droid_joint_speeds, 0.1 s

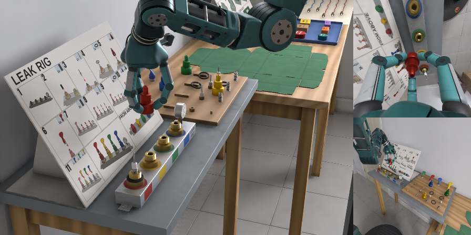R joints -30 17 96 -42 -105 -108, 455 131 138, 0 -1 -100, -55 84 -1, 28, tips 0 -21 152, 19 11 152, -20 12 152. Torso joints 842. Base. Camera 262 1167 605, 11 -90 -43, -99 -12 0

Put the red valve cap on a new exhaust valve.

[-0.42, 0.34, -0.54, -0.01, -0.07, 0.35, 0.91, 0.000, 0.000, 0.000, 0.000, 0.000, 0.000, 0.000, 0.000, 0.000, 0.000, 0.000, 0.000, 0.00]
